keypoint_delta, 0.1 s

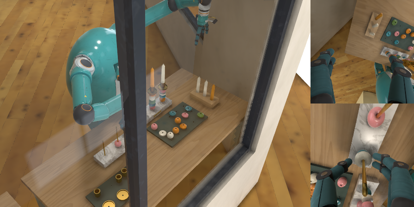R -123 1347 1292, -1 100 -1, -92 0 38, 48, tips 0 -33 146, 12 32 147, -12 31 147. L 277 1038 1753, 0 100 0, -44 0 -90, 126, tips 0 75 145, 12 -74 147, -12 -74 147. Base. Camera 1432, 1 67 75, 100 -1 0

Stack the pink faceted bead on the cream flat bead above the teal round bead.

R500492500504500498496500502t500499500i500501500m500500500 B500500500
